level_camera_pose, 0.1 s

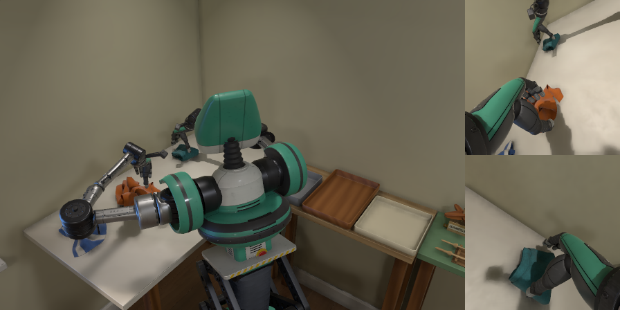R -260 1015 1777, 0 100 -1, -76 0 65, 96, tips 15 -12 123, 21 104 125, 4 107 126, -13 107 122, -28 104 102. L -347 939 1371, 0 100 0, 8 0 -100, 54, tips 15 -12 124, 21 -81 125, 4 -82 125, -13 -82 122, -28 -84 109. Base. Camera 1072, 0 51 86, 100 0 0
R435754694500600499424500565096t500500500i500500500m500500500r500500500l500500500 L413735593500600500508500400054t500500500i500500500m500500500r500500500l500500500 B500500500

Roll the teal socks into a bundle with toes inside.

R435759694500600500425500566096t500501501i500501500 Li500500499r500500499l501500500
